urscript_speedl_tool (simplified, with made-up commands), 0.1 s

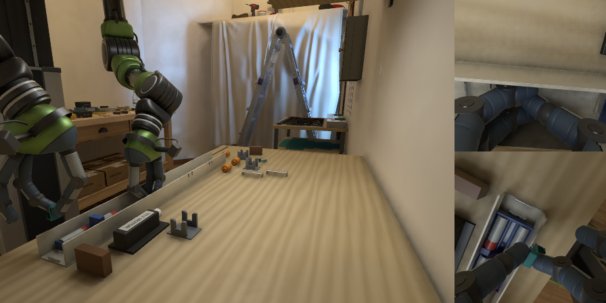R -266 171 368, 0 100 0, -98 0 -20, 21, tips 0 -10 146, 12 49 147, -12 8 144. L -177 229 535, 0 100 -1, -36 -1 -93, 0, tips 0 0 142, 12 -2 144, -12 1 144. Base. Camera 246, 0 22 97, 100 0 0

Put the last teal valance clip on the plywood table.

right: speedl(in_tool([0.197, 0.062, -0.010, 0.00, 0.00, 0.00]), a=5)
right: rq_move(246)
right: set_thumb([0.000, 0.012, -0.003])
right: set_index([0.000, 0.000, 0.000])
right: set_middle([0.000, 0.000, 0.000])
left: speedl(in_tool([0.000, 0.000, 0.000, 0.00, 0.00, 0.00]), a=5)
left: rq_move(254)
left: set_thumb([0.000, 0.000, 0.000])
left: set_index([0.000, 0.000, 0.000])
left: set_middle([0.000, 0.000, 0.000])
set_base([0.000, 0.000, 0.00])
